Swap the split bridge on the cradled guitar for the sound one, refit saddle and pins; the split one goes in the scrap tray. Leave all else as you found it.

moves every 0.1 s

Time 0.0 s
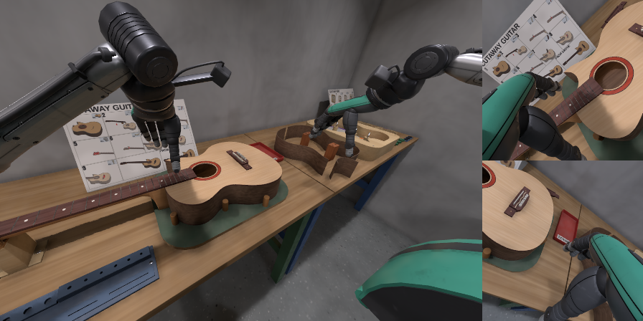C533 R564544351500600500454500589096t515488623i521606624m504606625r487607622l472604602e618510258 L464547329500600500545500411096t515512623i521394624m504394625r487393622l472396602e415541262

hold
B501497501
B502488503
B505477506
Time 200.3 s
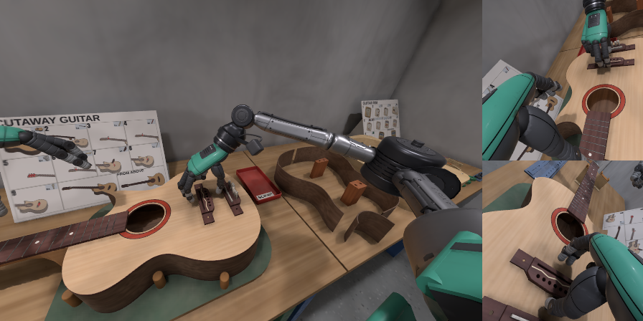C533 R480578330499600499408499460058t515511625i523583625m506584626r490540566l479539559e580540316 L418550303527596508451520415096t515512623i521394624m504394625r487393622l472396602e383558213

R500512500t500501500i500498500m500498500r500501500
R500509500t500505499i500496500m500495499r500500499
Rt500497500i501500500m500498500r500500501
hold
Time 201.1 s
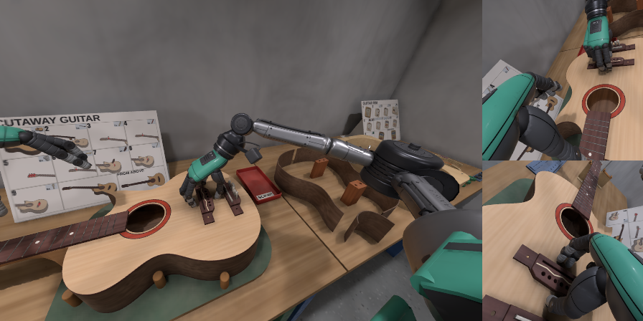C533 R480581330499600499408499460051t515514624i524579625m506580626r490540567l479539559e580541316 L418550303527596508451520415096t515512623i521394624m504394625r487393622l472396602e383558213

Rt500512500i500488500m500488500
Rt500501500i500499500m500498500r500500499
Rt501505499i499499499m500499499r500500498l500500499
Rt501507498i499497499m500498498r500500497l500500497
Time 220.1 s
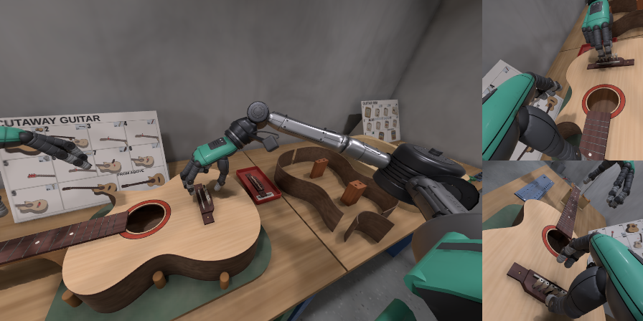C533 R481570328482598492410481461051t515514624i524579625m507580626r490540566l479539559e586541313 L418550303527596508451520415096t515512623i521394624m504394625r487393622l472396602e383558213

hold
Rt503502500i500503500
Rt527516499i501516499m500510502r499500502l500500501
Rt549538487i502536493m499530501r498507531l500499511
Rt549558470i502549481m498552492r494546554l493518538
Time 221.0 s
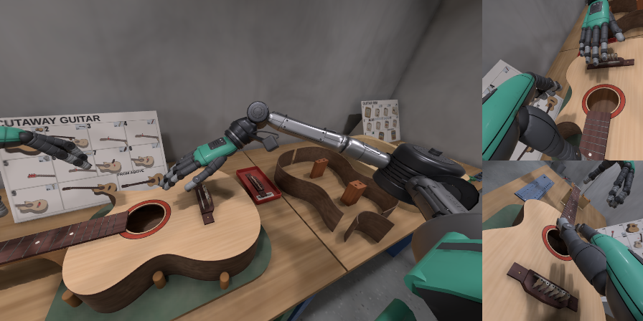C533 R481570328482598492410481461028t560601575i526639601m505648608r481638605l460616592e586541313 L418550303527596508451520415096t515512623i521394624m504394625r487393622l472396602e383558213

Rt499495505i494483514m499486509r502501499l498504496
Rt495480513i491450527m499434518r503460517l500486508
Rt483467513i492420522m501401488r506415501l510445508
Rt471458502i497430508m502419459r507412465l517428484
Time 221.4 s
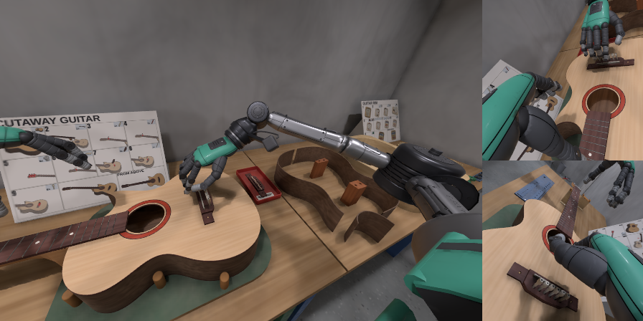C533 R481570328482598492410481461000t547577589i516576629m505562612r487571615l465576604e586541313 L418550303527596508451520415096t515512623i521394624m504394625r487393622l472396602e383558213

Rt471463493i500461498m502463453r504449449l515445458
Ri500489498r502486463l511479462
Ri500496499l504497482
Rt496497497i501496499m500500497r500499495l501500495
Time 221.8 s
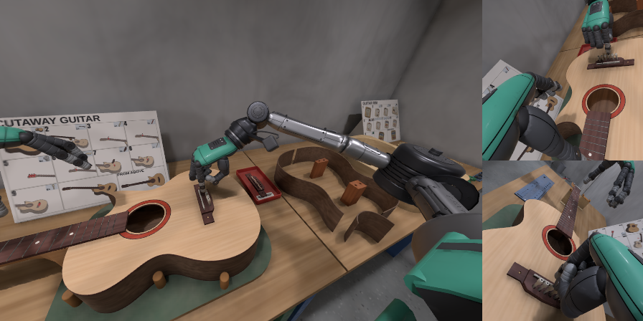C533 R481570328482598492410481461000t524546582i517551626m506543576r490540568l478539561e586541313 L418550303527596508451520415096t515512623i521394624m504394625r487393622l472396602e383558213

R501500498t498498499i501497499l500500498
R503501496t498498499i500497499r500500499
R505501494t499499499
R507502492t499500499
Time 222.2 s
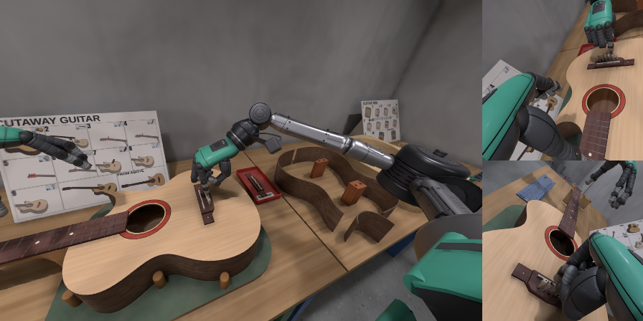C533 R482570326482598492410481461000t522544581i517547624m506544574r490540566l478539560e588541312 L418550303527596508451520415096t515512623i521394624m504394625r487393622l472396602e383558213

R506503493
R504504496
R501504499
hold
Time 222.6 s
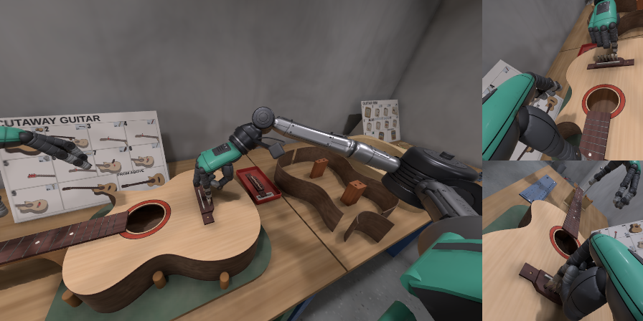C533 R484572325482598492410481461000t521544581i517547624m506544574r490540566l478539560e590542311 L418550303527596508451520415096t515512623i521394624m504394625r487393622l472396602e383558213

R500501500500499500500
hold
hold
R501503499
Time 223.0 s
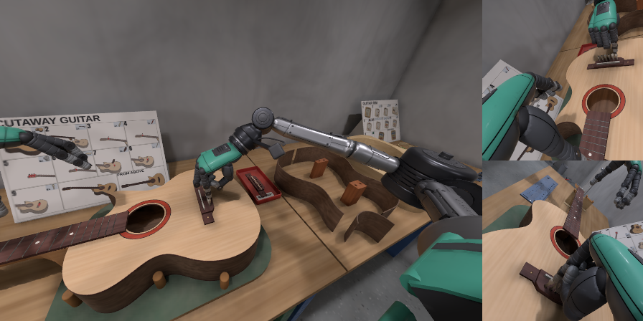C533 R484572325482598492410481460000t521544581i517547624m506544574r490540566l478539560e590542311 L418550303527596508451520415096t515512623i521394624m504394625r487393622l472396602e383558213

R501507498
R501509499
R501510499e504499498
R502513500i500501500
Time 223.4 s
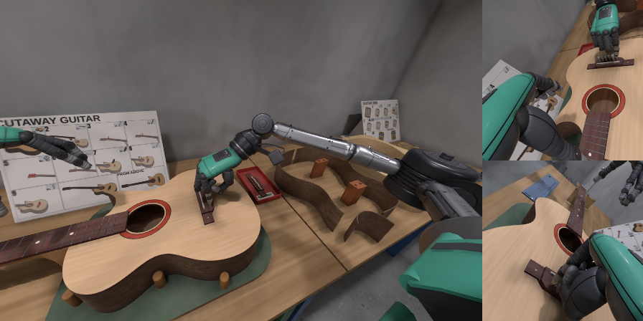C533 R484576324482598492410480460000t521544581i517546624m506544574r490540566l478539560e590542311 L418550303527596508451520415096t515512623i521394624m504394625r487393622l472396602e383558213

R501513500
R501511500
hold
R501494501i499506502
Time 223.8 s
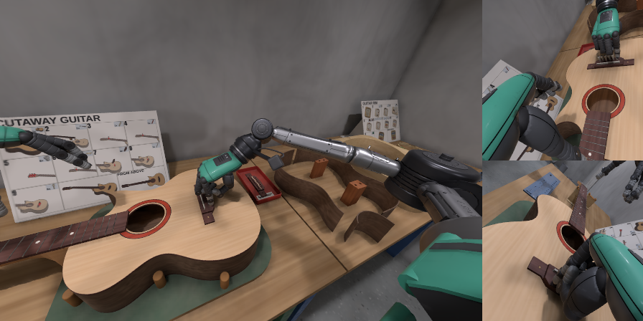C533 R484578324482598492410481460000t521544580i518545623m506544574r490540566l478539560e591543311 L418550303527596508451520415096t515512623i521394624m504394625r487393622l472396602e383558213

R500483502
R497481506i499504501
R494487508i500501500
R495494506
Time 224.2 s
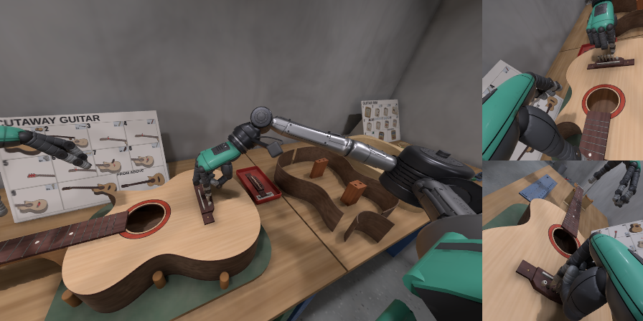C533 R483572327482598492410481460000t521544580i518546624m506544574r490540566l478539560e589541312 L418550303527596508451520415096t515512623i521394624m504394625r487393622l472396602e383558213

hold
Ri500502501
R500500500
hold
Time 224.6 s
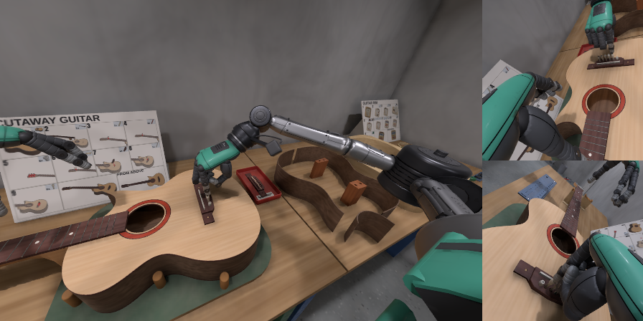C533 R483572327482598492410481460000t521544580i518548624m506544574r490540566l478539560e588541312 L418550303527596508451520415096t515512623i521394624m504394625r487393622l472396602e383558213

R500504500
R501508499
R502510499
R502510499
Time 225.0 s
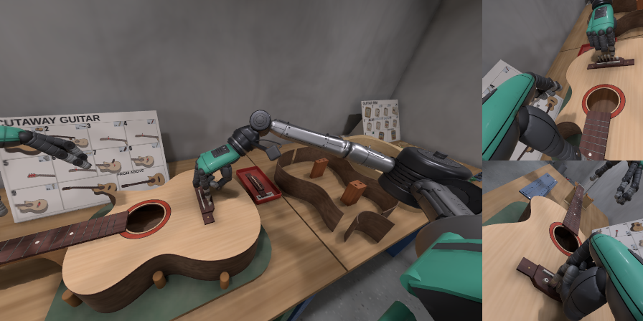C533 R483575327482598492410481460000t521544580i518548625m506544574r490540566l478539560e588542312 L418550303527596508451520415096t515512623i521394624m504394625r487393622l472396602e383558213

R502512500i499500500
R501514500
R501512500
R501508500
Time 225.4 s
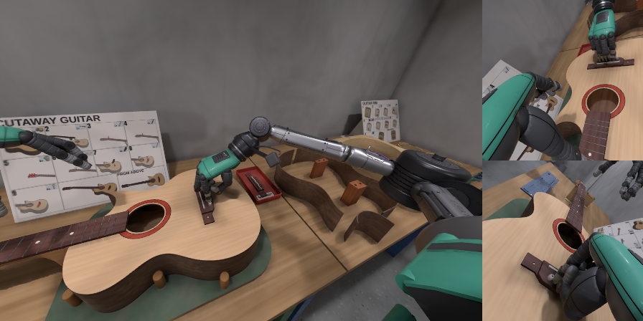C532 R483578327482598492410480460000t521544580i517547624m506544574r490540566l478539560e589543312 L418550303527596508451520415096t515512623i521394624m504394625r487393622l472396602e383558213

R501494500
R500483501
R496481505i500501500e494492504
R494488508i500501500
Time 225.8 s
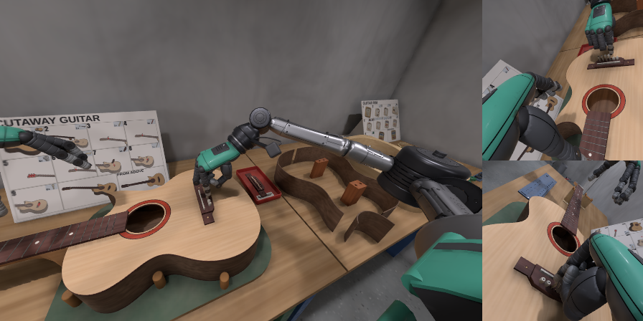C533 R483573328482598492410481460000t521544580i517548624m506544574r490540566l478539560e588542312 L418550303527596508451520415096t515512623i521394624m504394625r487393622l472396602e383558213

R496502506i500501500
R500514502
R502517501i500502501
R502516500i500501500
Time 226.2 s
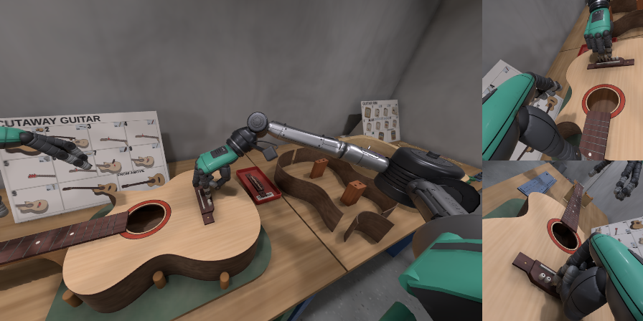C532 R482577329482598492410480460000t521544580i518546624m506544574r490540566l478539560e587543313 L418551303527596508451520415096t515512623i521394624m504394625r487393622l472396602e383559213

R502513500500500500500i499502501
R501508501i499502501
R500493502
R499481503i499503501
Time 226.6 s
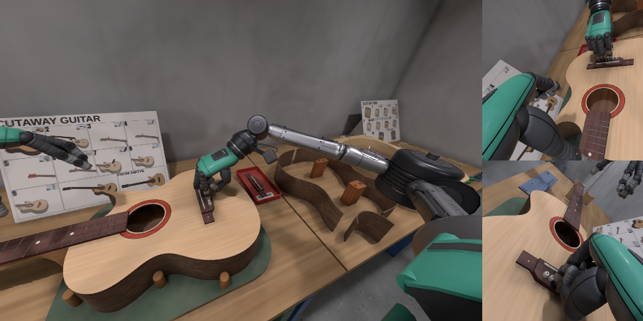C532 R482577330482598492410480460000t521544580i517548625m506544574r490540566l478539560e587544313 L418551303527596508451520415096t515512623i521394624m504394625r487393622l472396602e383559213

R496479506
R494489508i500501500
R496503506i500499500
R501513502i500499500
